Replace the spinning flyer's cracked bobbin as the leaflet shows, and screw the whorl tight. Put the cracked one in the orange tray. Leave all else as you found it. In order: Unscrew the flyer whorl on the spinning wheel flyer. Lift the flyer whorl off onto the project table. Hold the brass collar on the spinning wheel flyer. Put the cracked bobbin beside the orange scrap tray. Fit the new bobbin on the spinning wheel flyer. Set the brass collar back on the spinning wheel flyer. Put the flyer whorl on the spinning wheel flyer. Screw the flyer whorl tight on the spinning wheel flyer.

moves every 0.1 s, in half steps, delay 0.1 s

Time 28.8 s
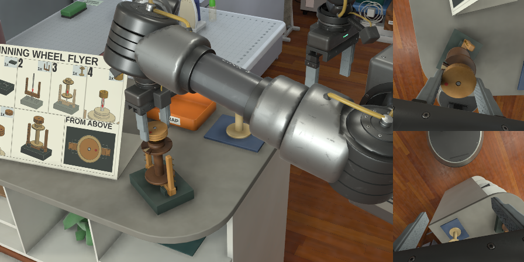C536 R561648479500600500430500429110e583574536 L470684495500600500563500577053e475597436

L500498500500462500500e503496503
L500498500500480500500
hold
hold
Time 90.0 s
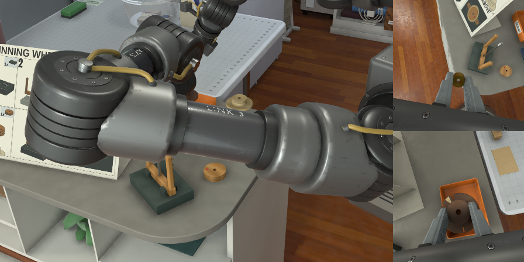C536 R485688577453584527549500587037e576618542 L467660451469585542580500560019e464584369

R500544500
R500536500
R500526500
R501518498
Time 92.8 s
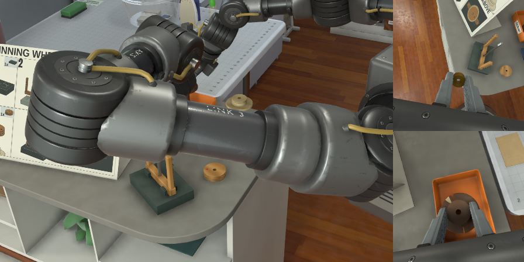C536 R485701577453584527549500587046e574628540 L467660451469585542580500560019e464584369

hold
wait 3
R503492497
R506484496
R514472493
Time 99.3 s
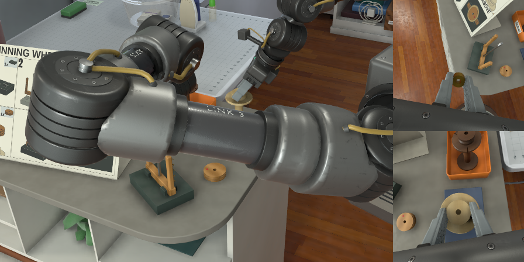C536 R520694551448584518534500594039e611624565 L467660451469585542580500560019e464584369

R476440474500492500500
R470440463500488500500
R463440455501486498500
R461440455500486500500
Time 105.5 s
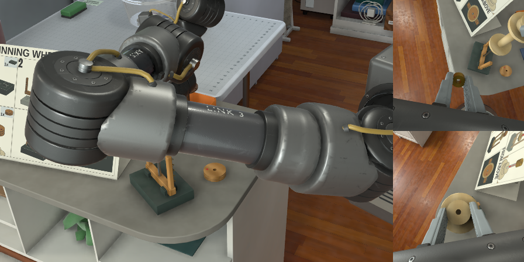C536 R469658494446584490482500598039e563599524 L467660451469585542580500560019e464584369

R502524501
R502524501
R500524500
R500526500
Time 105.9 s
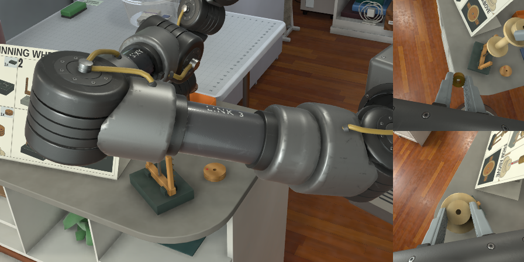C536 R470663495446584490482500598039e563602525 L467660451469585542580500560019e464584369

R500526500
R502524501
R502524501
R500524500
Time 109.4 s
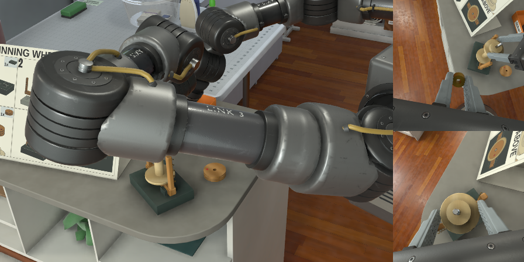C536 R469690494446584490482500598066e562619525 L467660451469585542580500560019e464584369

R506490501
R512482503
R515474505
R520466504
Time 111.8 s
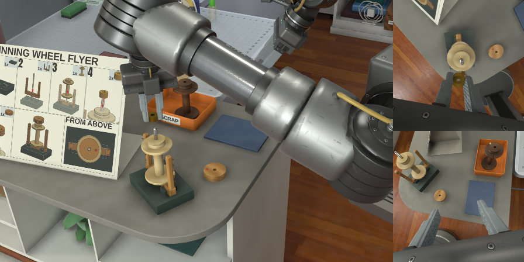C536 R534663531446584508514500599066e615601565 L471671492499600502598500520019e475584429

R578480547500512500500e592460510 L499520513
R570482539499512497500e580470507 L499520506500500500500
R562486533499510497500 L500516504
R543490525500508500500 L500512504
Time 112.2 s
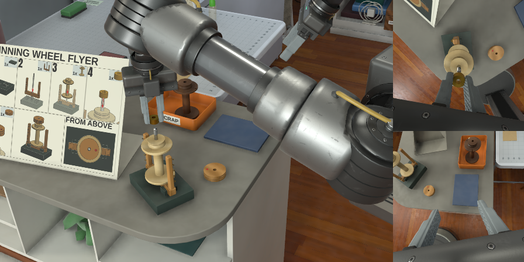C536 R549659540447584512523500597066e633595567 L470675494500600500598500518019e478587435

R529494519 L500508504
R514496508 L501504503
hold
R500500500
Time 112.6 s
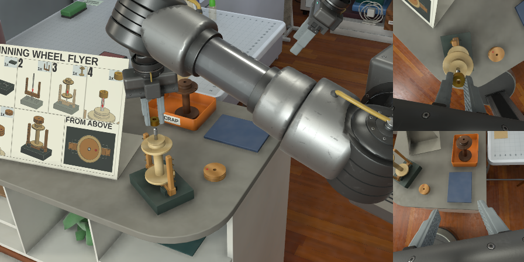C536 R555658543447584514525500597066e641595568 L471677495500600500598500518019e478588436

hold
hold
L500502500
L498504499
L498506499
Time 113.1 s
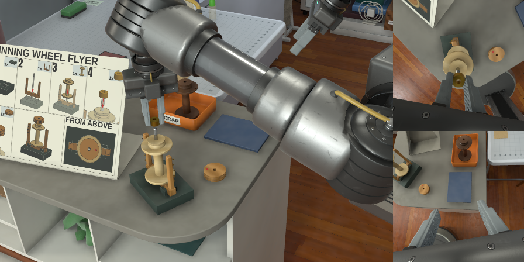C536 R555658543447584514525500597066e641595568 L471677495500600500598500518019e478589436

L500506500
L500506500
L500506500
L501504498
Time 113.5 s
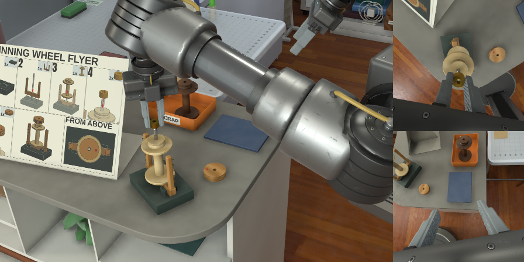C536 R555658543447584514525500597066e641595568 L470678495500600500598500518019e478589436

L501504498
L500504500
L500506500
L500506500
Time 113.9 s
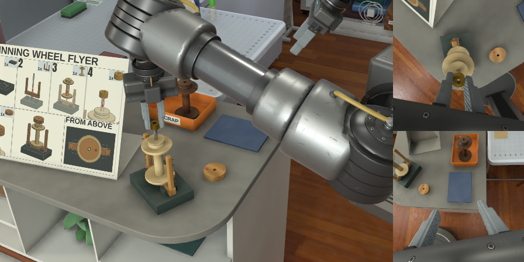C536 R555658543447584514525500597066e641595568 L470679495500600500598500518019e478590436

hold
L500504500
L500504500
L500506500
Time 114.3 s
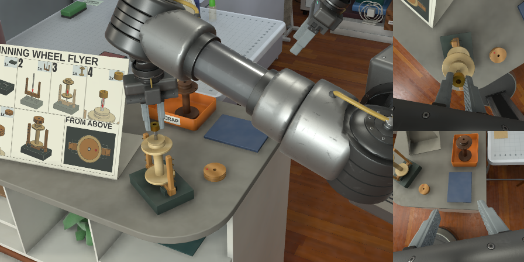C536 R555658543447584514525500597066e641595568 L470680495500600500598500518019e478591436

L500504500
hold
hold
L500502500
L500504500
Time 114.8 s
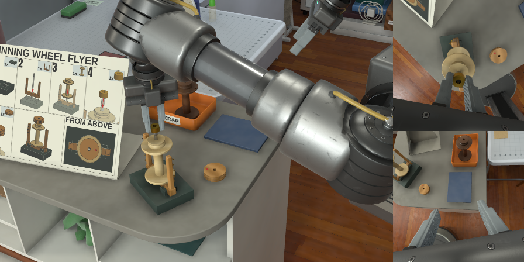C536 R555658543447584514525500597066e641595568 L470681495500600500598500518019e478591436

L501506498
L501508498
L500512500
L500516500e502504505
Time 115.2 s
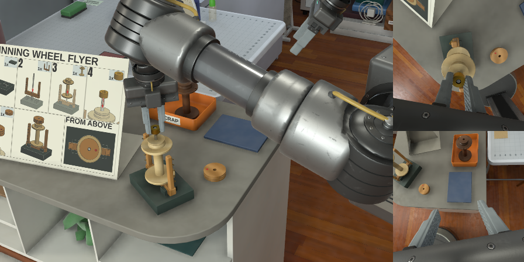C536 R555658543447584514525500597066e641595568 L470682495500600500598500518019e477592436

L500516500
L500514500
L500518500
L500522500
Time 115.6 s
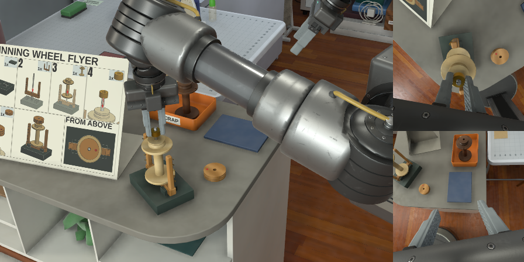C536 R555658543447584514525500597066e641595568 L471684495500600501598500518019e477592437

L500514500
L500504500
hold
hold
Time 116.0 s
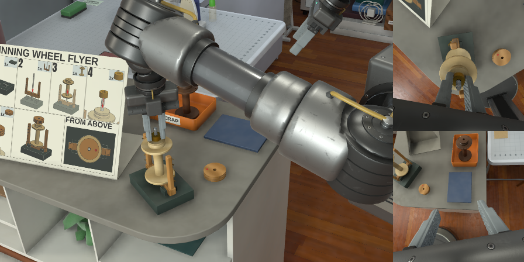C536 R555658543447584514525500597066e641595568 L470687495500600500598500518019e477594437

hold
L500502500500500500540
L500502500500500500540
L500500500500500500540
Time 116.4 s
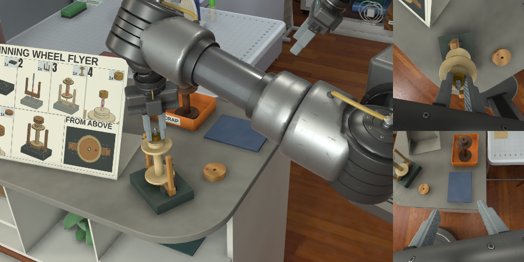C536 R555658543447584514525500597066e641595568 L471687495500600500598500518032e477595437

L500498500500500500535
hold
hold
hold
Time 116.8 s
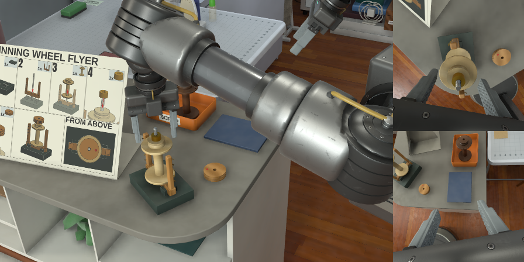C536 R555658543447584514525500597066e641595568 L471687495500600500598500518074e477594437

hold
L500494500
L500486500
L500472500
L499462497
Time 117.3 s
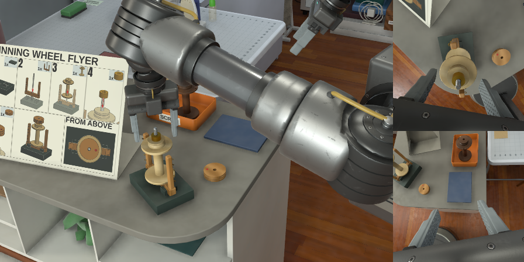C536 R555658543447584514525500597066e641595568 L470686495500600500598500518074e477594437

L501452498
L508450501500498500500
L526462509500488500500
L548480519500478500500
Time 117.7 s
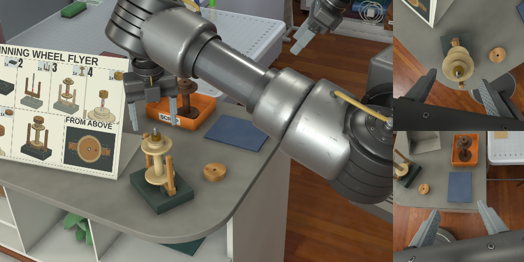C536 R555658543447584514525500597066e641595568 L471678495500600500598500519074e478589436

L567498527498470499500
L573506532498466499500e524508535
L579510534500466500500e527510538
L578514532500466500500e528510536
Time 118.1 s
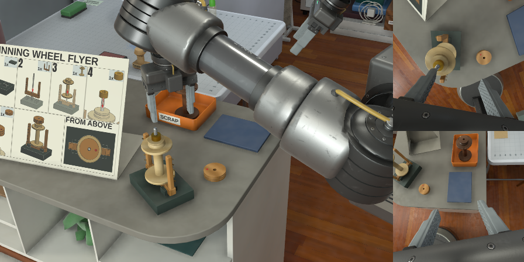C536 R555658543447584514525500597066e641595568 L482676500500600500593500537074e482588440

L569528528500468500500e523526536
L558542523500472500500e520536535
L545560517500476500500e512544527
L536570513501480498500
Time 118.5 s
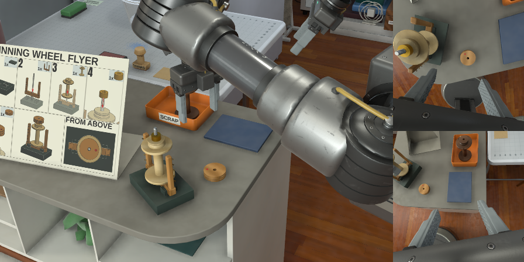C536 R555658543447584514525500597066e641595568 L497682506500600500582501558074e487595449

L530578511501484498500
L524580510500486500500
L516582507
L507584505
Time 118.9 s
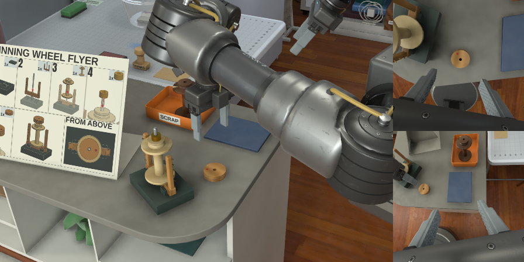C536 R555658543447584514525500597066e641595568 L502696508500600500575500566074e489604453

L502586501502500501500
L500586500e507556509
L500574500
L500558500
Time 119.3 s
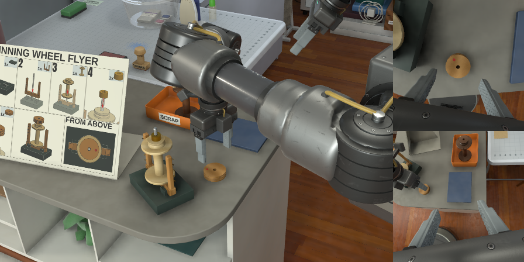C536 R554658543447584514525500597066e641595568 L503715509500600500574500567074e491618456

L500544500
L500532500
L500526500e502526496
L500520500e500528496
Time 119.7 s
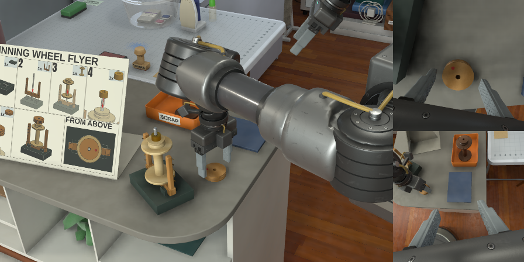C536 R555658543447584514525500597066e641595568 L503723509500600500574500567074e492623456

L498514499
L498510499
hold
hold
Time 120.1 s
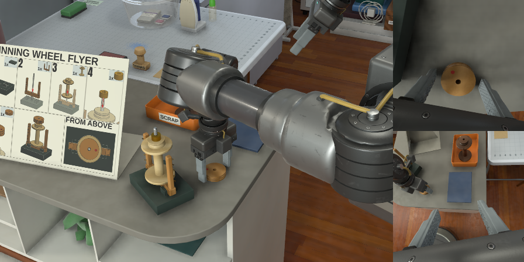C536 R555658543447584514525500597066e641595568 L503726509500600500574500567074e492627456

hold
L501502498500500500460
L501504498500500500460
L500504500500500500460
L500502500500500500460
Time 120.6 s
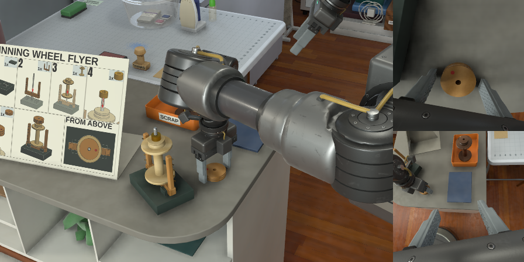C536 R555658543447584514525500597066e641595568 L503727509500600500574500567066e492628456

L500500500500500500460
L500500500500500500490
L500500500500500500490
L500500500500500500490
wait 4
L501490498
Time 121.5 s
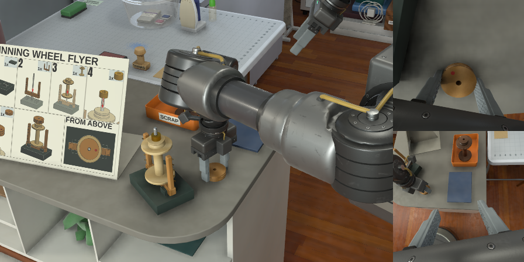C536 R555658543447584514525500597066e641595568 L503727509500600500574500567054e493628456

L501478498
L500460500
L503446499
L500430500
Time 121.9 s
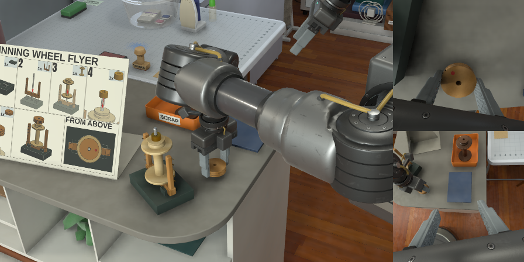C536 R555658543447584514525500597066e641595568 L503722509500600500574500567054e491625456

L500420500
L498414499e490436493
L500414500
L498414499
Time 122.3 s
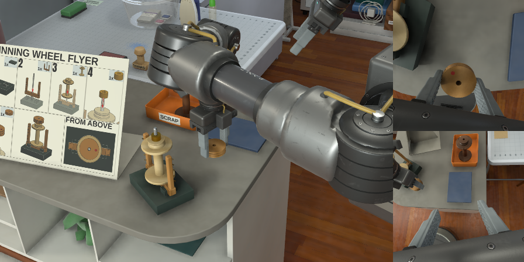C536 R554658543447584514525500597066e641595568 L503706509500600500574500567054e489615454

L496416498
L487418494500496500500e494438484
L480422491498492499500e498432484
L471424487498490499500e494436478
